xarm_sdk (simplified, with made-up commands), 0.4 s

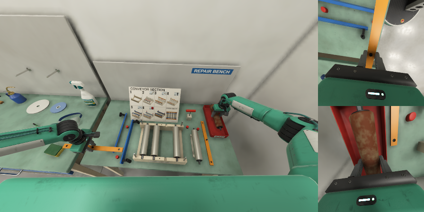R 647 -483 944, 0 1 -100, 7 100 1, 49. L 354 384 1054, 1 0 -100, -100 7 -1, 24. Base. Camera 134 -1 1674, 65 0 -76, -1 -100 0
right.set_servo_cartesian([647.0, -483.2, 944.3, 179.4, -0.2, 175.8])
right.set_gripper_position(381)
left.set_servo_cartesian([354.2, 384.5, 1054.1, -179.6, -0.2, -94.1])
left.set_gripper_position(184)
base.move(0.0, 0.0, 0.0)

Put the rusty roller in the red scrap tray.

right.set_servo_cartesian([651.4, -493.3, 893.7, 179.8, 0.1, 175.7])
right.set_gripper_position(304)
left.set_servo_cartesian([353.8, 384.9, 1054.6, -179.6, -0.3, -94.1])
left.set_gripper_position(4)
